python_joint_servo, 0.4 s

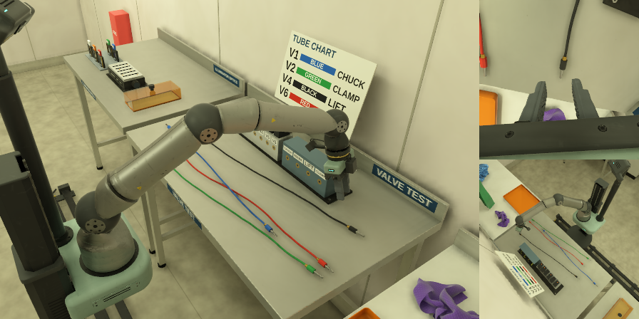R joints 26 45 11 61 -21 66 56, 674 -274 141, 10 -23 -97, 92 39 0, 32. Torso joints 475. Base. Camera -93 -887 907, 45 69 -57, 83 -55 0
arm.servo_j([0.450, 0.788, 0.200, 1.065, -0.367, 1.149, 0.976])
arm.gripper.move(0.032)
torso.move(0.475)
base.move(0.000, 0.000, 0.000)

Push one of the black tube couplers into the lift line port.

arm.servo_j([0.422, 0.975, 0.129, 0.866, -0.352, 1.180, 1.133])
arm.gripper.move(0.031)
